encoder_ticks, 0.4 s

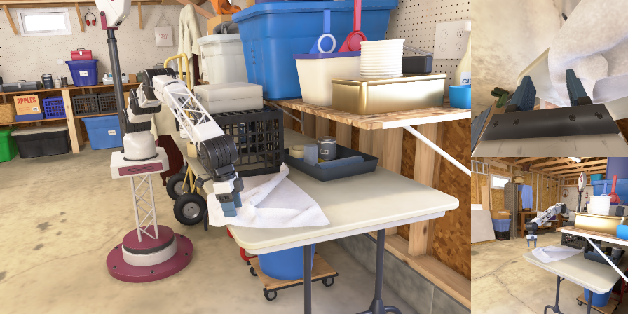R joints 80 66 -1 46 9 64 -52, 264 -1229 802, 16 -7 -98, 53 85 3, 54. Camera -3 -2274 1270, 25 93 -27, 96 -28 -6
2958,2796,2035,2572,2154,2778,1458,54

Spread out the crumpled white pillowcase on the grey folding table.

2945,2824,2039,2549,2154,2766,1469,54
